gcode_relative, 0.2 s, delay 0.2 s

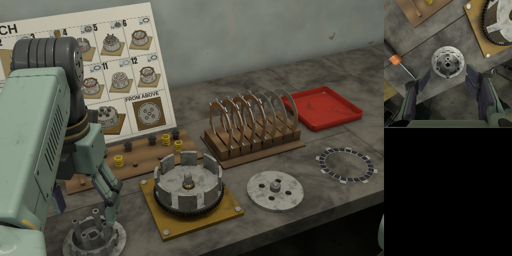R 632 218 89, 0 0 -100, -64 -77 0, 77. Base. Camera 167 286 538, 71 -41 -57, -51 -86 -3

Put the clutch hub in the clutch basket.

G91 G1 X0.5 Y0.2 Z-13.9 A0.0 B0.0 C0.0 S72.8
